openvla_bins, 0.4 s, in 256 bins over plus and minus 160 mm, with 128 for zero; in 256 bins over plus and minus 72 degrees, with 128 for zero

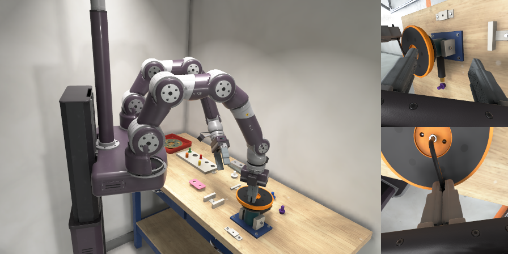R 235 271 1065, -2 94 34, 90 16 -39, 5. L 147 169 1241, 17 91 -38, -23 42 88, 74. Base. Camera 787, 4 -94 -35

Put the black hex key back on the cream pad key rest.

131 128 127 128 125 127 0 128 128 128 128 128 128 202 128 128 128
